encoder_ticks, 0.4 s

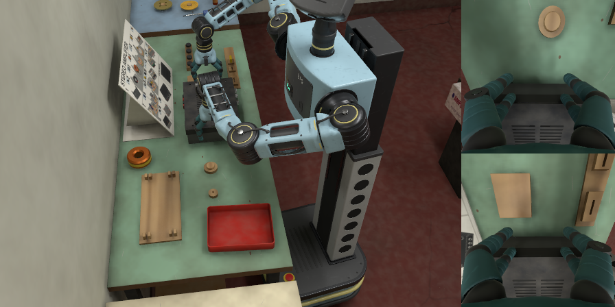R joints 62 110 -85 119 88 -67 -161, 295 -487 898, 0 0 -100, -99 17 0, 76, tips 18 -46 131, 19 46 131, -19 46 131, -19 -46 131. L joints 71 -15 -89 74 70 -91 -101, 349 -168 898, 0 0 -100, 99 -16 0, 76, tips 19 46 131, 19 -46 131, -19 -46 131, -19 46 131. Torso joints 720. Base. Camera 561 986 2030, -16 -67 -73, -96 27 -4
2751,3295,1083,3397,3045,1289,221,76,18,-46,131,19,46,131,-19,46,131,-19,-46,131,2855,1876,1037,2889,2850,1015,902,76,19,46,131,19,-46,131,-19,-46,131,-19,46,131,720,0,0,2048

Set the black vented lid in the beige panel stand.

2750,3289,1084,3403,3042,1289,232,76,18,-46,131,19,46,131,-19,46,131,-19,-46,131,2855,1863,1037,2871,2851,1018,896,75,19,46,130,19,-46,131,-19,-46,131,-19,46,131,720,0,0,2048
